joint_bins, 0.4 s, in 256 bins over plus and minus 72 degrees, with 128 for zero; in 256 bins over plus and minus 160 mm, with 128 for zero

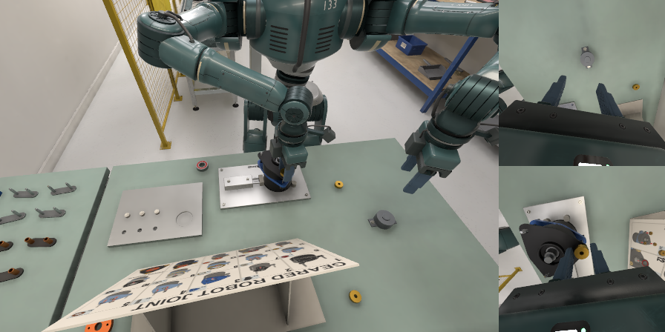R joints 100 19 -110 99 -84 72 -27, 433 -41 127, 1 0 -100, 97 23 1, 31. L joints 105 45 -109 95 -80 82 -60, 490 234 186, -1 1 -100, 95 -30 -1, 58. Torso joints 457. Base. Camera 825 -118 605, -65 -3 -76, -4 100 -1

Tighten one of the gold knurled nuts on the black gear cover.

125 129 132 128 125 132 43 73 128 128 128 128 128 128 128 134 128 128 128 128
